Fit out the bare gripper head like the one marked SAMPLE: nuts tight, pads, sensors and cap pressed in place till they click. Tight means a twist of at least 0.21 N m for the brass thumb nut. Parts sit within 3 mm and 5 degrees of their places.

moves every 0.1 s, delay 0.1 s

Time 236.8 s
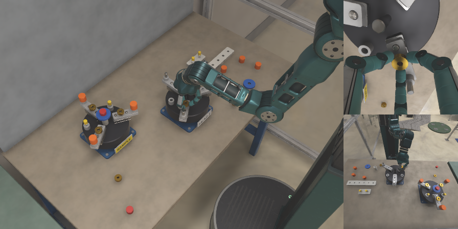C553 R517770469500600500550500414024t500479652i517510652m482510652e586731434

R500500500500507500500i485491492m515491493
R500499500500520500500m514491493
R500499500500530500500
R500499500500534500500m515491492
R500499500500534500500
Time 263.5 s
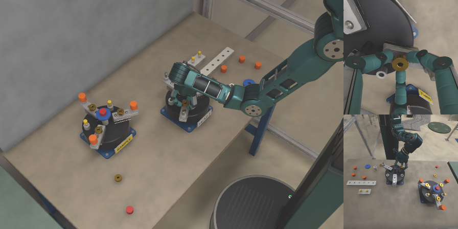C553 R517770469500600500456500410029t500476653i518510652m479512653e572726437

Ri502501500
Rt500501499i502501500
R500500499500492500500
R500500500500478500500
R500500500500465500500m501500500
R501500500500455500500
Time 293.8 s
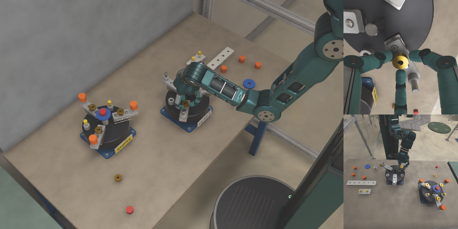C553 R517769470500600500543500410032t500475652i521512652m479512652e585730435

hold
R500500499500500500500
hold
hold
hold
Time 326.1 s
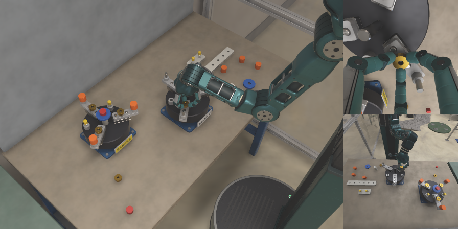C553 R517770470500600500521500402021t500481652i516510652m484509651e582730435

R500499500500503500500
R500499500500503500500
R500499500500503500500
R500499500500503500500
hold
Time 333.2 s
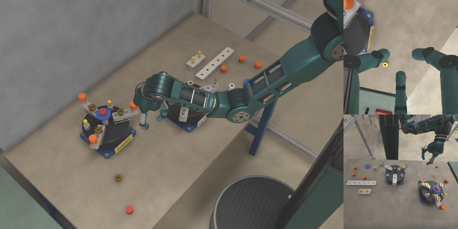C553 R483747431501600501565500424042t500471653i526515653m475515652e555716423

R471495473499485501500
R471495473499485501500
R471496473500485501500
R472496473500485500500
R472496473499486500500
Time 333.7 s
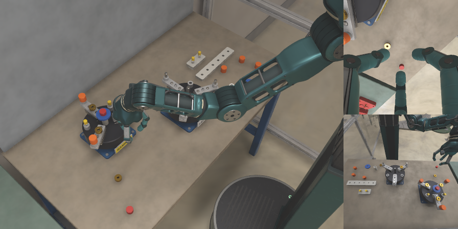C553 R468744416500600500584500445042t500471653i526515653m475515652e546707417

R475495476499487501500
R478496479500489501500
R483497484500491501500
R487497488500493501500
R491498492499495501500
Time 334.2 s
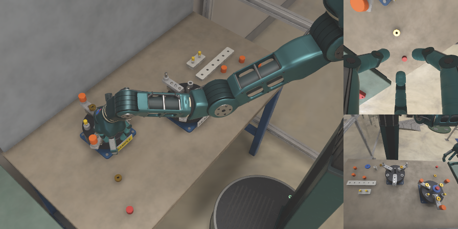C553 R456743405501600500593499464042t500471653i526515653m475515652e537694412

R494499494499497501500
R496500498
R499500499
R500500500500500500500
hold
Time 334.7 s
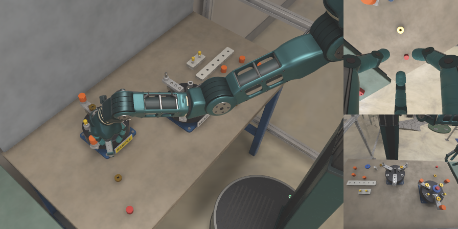C553 R454742403500600499594500467042t500471653i526515653m475515652e535691411

hold
hold
R500502501
R500508501e500508500
R500514500e500515500
R500520500e500520500
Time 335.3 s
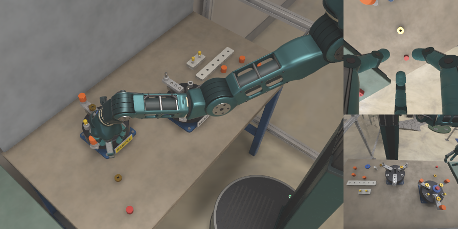C553 R454745403500600500594500467042t500471653i526515653m475515652e535692412

R499523500e500521500
R500527500e500523500
R501526500e500523500
R501521500e500522500
R500519500e500521500
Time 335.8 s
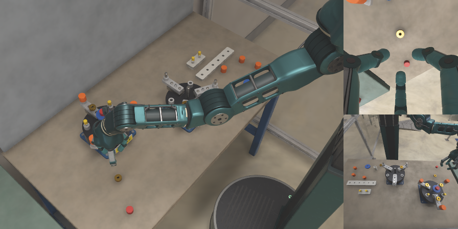C553 R454757403500600500594500467042t500471653i526515653m475515652e535703412

R500521500e500521500
R500522500e500521500
R500521500e500521500
R500520500e500521500
R500521500e500521500
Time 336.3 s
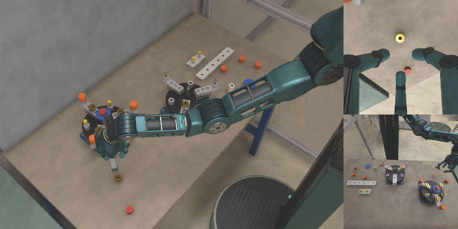C553 R454768403500600500594500467042t500471653i526515653m475515652e535714412

R500521500e500521500
R500521500e500521500
R500521500e500521500
R500520501e500521500
R500520501e500521500
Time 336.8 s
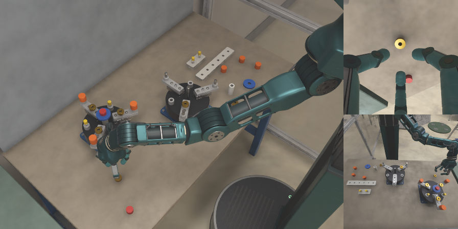C553 R454780403500600500595500467042t500471653i526515653m475515652e535725411

R500520500e500521500
R500519500e500521500
R500515500e500521500
R500510500e500515500
hold
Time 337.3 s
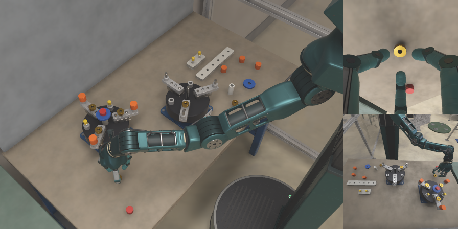C553 R454789403500600500594500467042t500471653i526515653m475515652e535737412

hold
hold
hold
R500505500
R499509500
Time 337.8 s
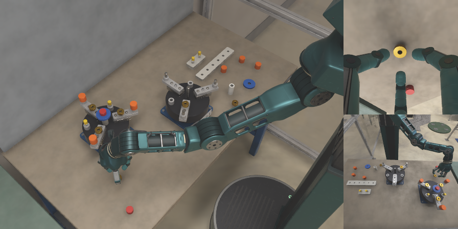C553 R454789403500600500594500467042t500471653i526515653m475515652e535738411

R500512500
R500513499
R501516499
R500515500
R500513501
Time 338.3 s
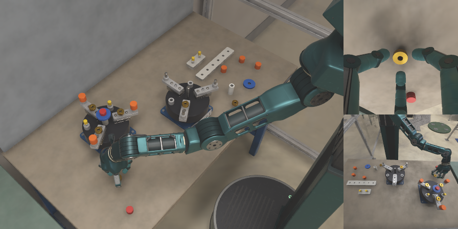C553 R454796403500600500595500467042t500471653i526515653m475515652e535738411

R500510500
hold
hold
hold
Rt500505500i495497500m504498500
hold
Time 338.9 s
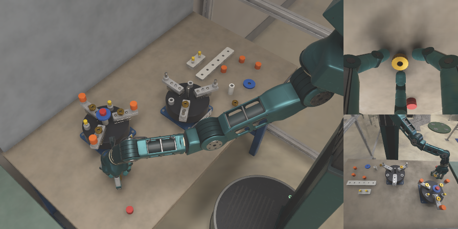C553 R454800403500600500595500467042t500471653i526515653m475515652e535738411

Rt500506500i495497500m504498500
Rt500505500i495497500m504498500
Rt500505500i495497500m504498500
Rt500506500i495497500m504498500
Rt500503500i495497500m504498500
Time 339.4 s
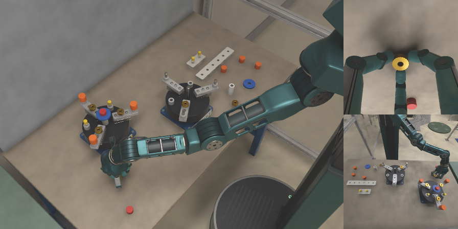C553 R454800403500600500595500467027t500479653i519511653m480511652e535738411

Rt500502499i497498499m501499500
Rt500507496i491495495m507496496
R500501500t500512495i485492492m513492493
Rt500514494i482490490m517490491
Rm516491492
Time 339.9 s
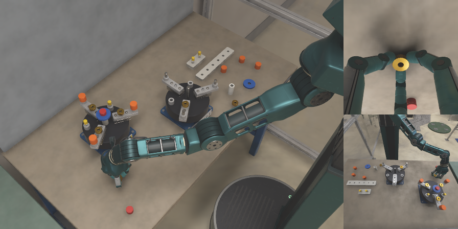C553 R454800403500600500595500467023t500481652i517510653m482510652e535738411

Rt500513494
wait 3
R500499500
R500495500e500495500
R500489500e500489500
R500483500e500483500
R500478500e500480500
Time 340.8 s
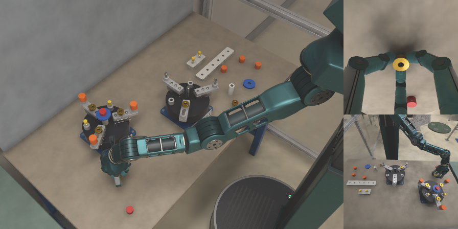C553 R454798403500600500594500467022t500481652i517510653m482510652e535736411

R500474500e500479500
R500473500e500480500
R501478501e500480500
R501479501e500479500
R500478500e500478500
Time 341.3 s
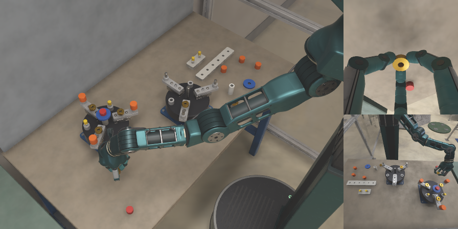C553 R454785403500600500595500467022t500481652i517510653m482510652e535726411

R500479500e500479500
R500479500e500479500
R500478500e500479500
R500479500e500479500
R500479500e500479500
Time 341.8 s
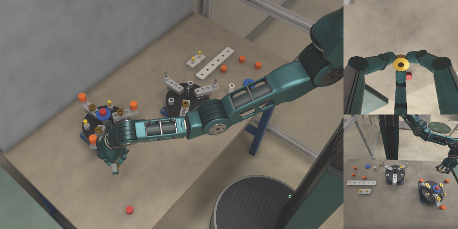C553 R454774403500600500594500467022t500481652i517510653m482510652e535714411

R500480500e500479500
R500480500e500479500
R500480500e500479500
R500479500e500480500
R500480500e500480500
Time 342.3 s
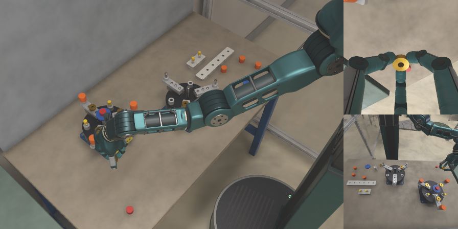C553 R454763403500600500594500467022t500481652i517510653m482510652e535703411

R501480500e500480500
R501479500e500479500
R500480500e500478500
R500484500e500478500
R500489500e500484500
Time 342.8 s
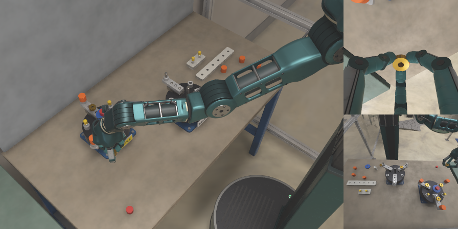C553 R454753403500600500594500467022t500481652i517510653m482510652e535692411

hold
hold
hold
hold
hold
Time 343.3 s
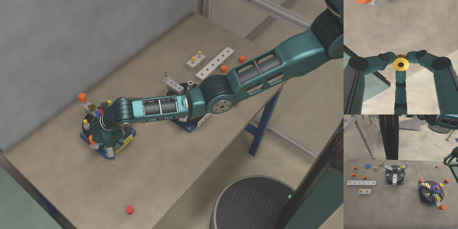C553 R454750403500600500595500467022t500481652i517510653m482510652e535688411

R502499503500501500500
R504499506500502500500
R507500510500503500500
R508500513500504500500
R511500518500506500500
R514500523500508500500
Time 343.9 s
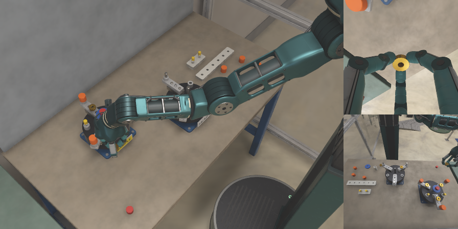C553 R456750406500600499593500463022t500481652i517510653m482510652e538693413

R518501528500509500500
R519501532500511499500
R520501533500511499500
R521501534500511500500
R522501533501511500500
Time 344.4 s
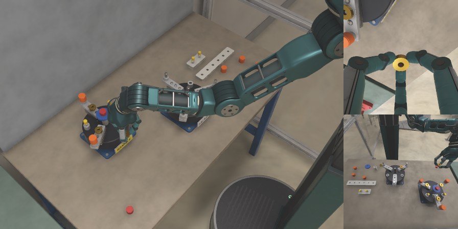C553 R465750421500600499585500448022t500481652i517510653m482510652e545704420

R521500532501512499500
R521500532500512499500
R520501533500511499500
R521502533500511499500
R520501533500511500500
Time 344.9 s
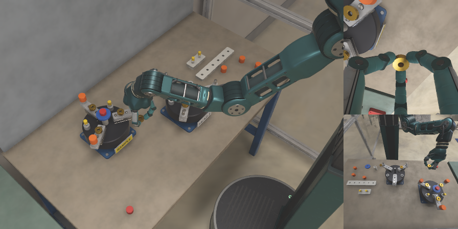C553 R476751439500600499573500431022t500481652i517510653m482510652e553712427

R520500534500511500500
R519500535501510500500t500512494i482491490
R519501534501508499500
R520502534500507499500
R519502534500505500500i482491490
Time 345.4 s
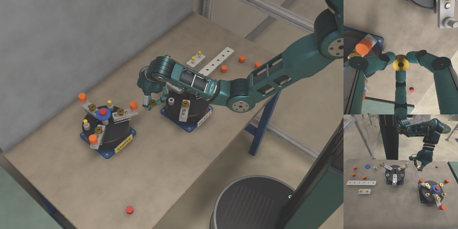C553 R486752457500600500559500419022t500481652i516510653m482510652e559716434

R519503534500504500500i482491490
R518502535500503500500i482491490
R518501536501503500500i482491490m516491491
R518502535501502500500i482491490
R518502535500502500500i482491490
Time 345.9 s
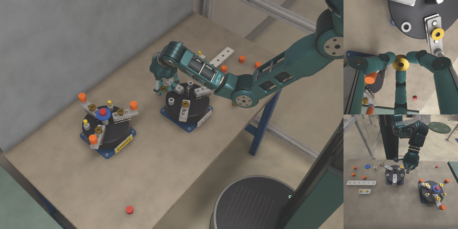C553 R496753475500600500552500415022t500481652i516509652m482510652e564719441

R518503535500502499500i482491491m516492492
R517503534501502499500i482491491
R514505529501502500500i482492491
R511508523i482491490
R507512514500501500500i482491490
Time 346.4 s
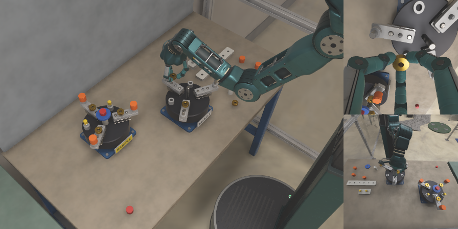C553 R505755493500600500549500413022t500481652i517510653m482510652e568719448

R503514506i482491490m516492492
R501512500i482492490
R500508499i482492490m516492492
R500504499i482492491m516492492
Ri482492491m516492492
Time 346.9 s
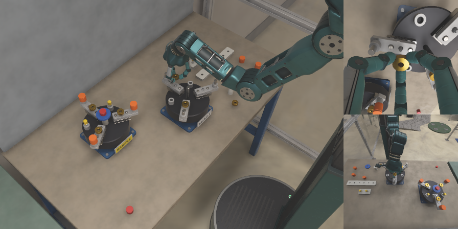C553 R507761496500600500548500412022t500481652i516509652m482510652e571720449

Ri482492491m516492492
Ri482492490
R500500500i482492490
R500502501i482492490
R500505501i482492491m516492492
R500505501i482492491m516492492
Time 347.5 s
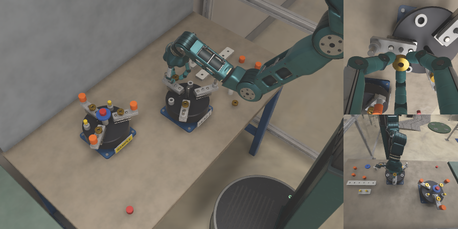C553 R507762497500600500548500413022t500481652i516509652m482510652e571720449

R500505500t500512495i482492491m516492492
R500505500i482492490
R500505500i482492490
R501505500i482492490
R501506500i482492490
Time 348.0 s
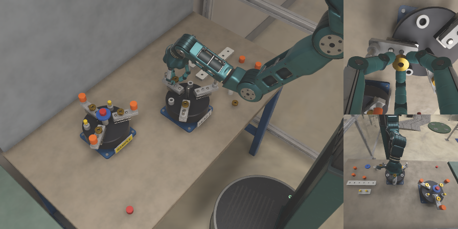C553 R507764497500600500548500413022t500481652i516509652m482510652e571720449

R500506500i482492490
R500506500i482492490
R500505499i482492490
R500504499i482492490
R500502500i482492490
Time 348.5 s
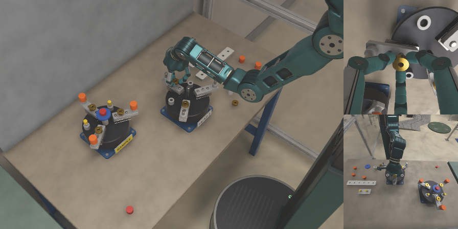C553 R507768497500600500548500412022t500481652i516509652m482510652e572721448

Ri482492490
R500501501i482492490
R500502501i482492490
Ri482492490
R501501500i482492490
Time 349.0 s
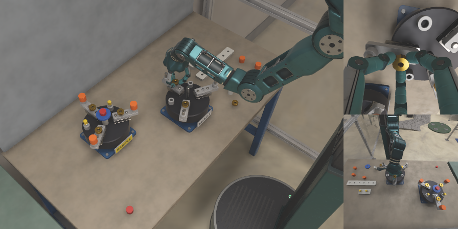C553 R507769497500600500548500413022t500481652i516509652m482510652e572721448

R501501500i482492490
R500501500i482492490
R500501500i482492490
Ri482492491
R500501500i482492490m516491491
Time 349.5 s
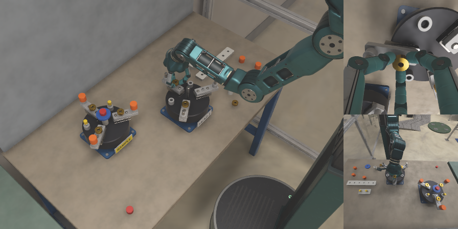C553 R507769497500600500548500413022t500481652i516509652m482510652e572721448

R500501500i482492490
Ri482492490
R500501500i482492491
R500501500i482492490
R500502501i482492491
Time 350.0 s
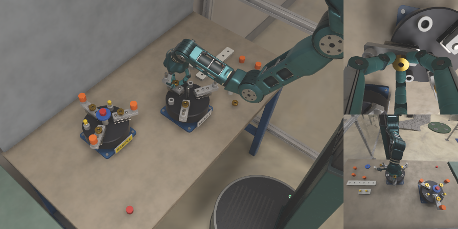C553 R507770497500600500548500413022t500481652i516509652m482510652e572721448

Ri482492491
R500500500i482492491m516491492
Ri482492491m516491492
Ri482492490
Ri482492490
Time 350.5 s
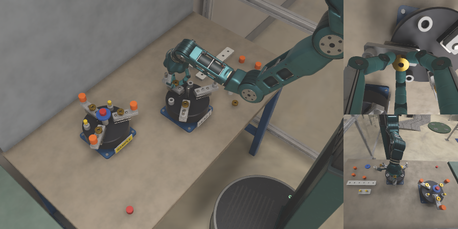C553 R507770497500600500548500412022t500482652i516509652m482510652e572721448

Ri482492490
Ri482492490
R500500501500503500500i482492491
R500500501500515500500i482492491
R500500501500529500500i482492490
R500501500500536500500i482492490
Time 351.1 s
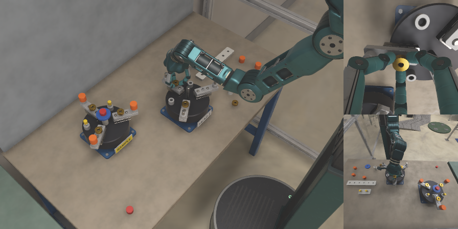C553 R507770497500600500535500406022t500482652i516509652m482510652e571721448

R499500500500537500500i482492490
R499500500500537500500i482493490
R499501500500537500500i482493490
R499500500500537500500i482492490
R499500500500538499500i482493491
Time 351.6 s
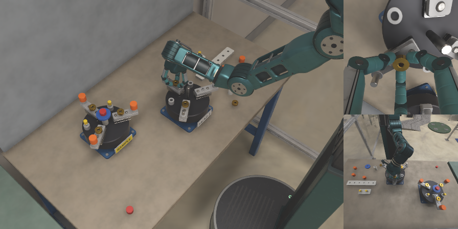C553 R507770497499600500469500405022t500482652i517510652m482510652e562715450

R499500501499538499500i482493491
R499500501499535500500i482493491
R500500501500522500500i482493491
Ri482493491
Ri482493491
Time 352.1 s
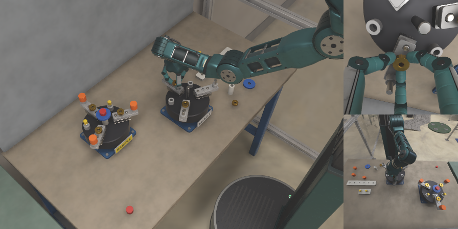C553 R507770497500600501425500434022t500482652i517510652m482510652e553705455

Ri482493491
Rt500509496i486494494m513493494
Rt500503499i495498498m504498498
Rt500499500i501500500m499500500
Rt500499500m499501500
Rt500498500i501501500m499501500
Rt500498500i501501500m498501500
Rt500497500i502501500m497501500
Ri502501499m498501500
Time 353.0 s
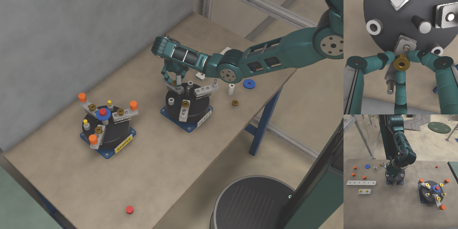C553 R507770497500600500425500434028t500479653i520511653m480511652e552705455

Rm501500500
Rt500498500m501500500
R499500500500497500500
R499501500500481500500m499500500
R500501500500464500500
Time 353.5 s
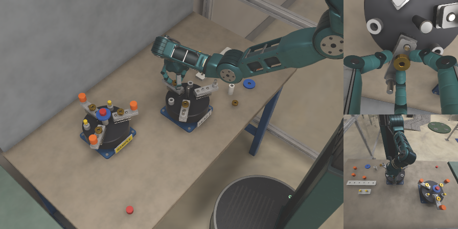C553 R507770497500600500428500431032t500476653i521512652m479512652e552705455

R501501499500455500500
R500499499500453500500
R501500500500452500500
R501500501500453501500
R501500500500453501500
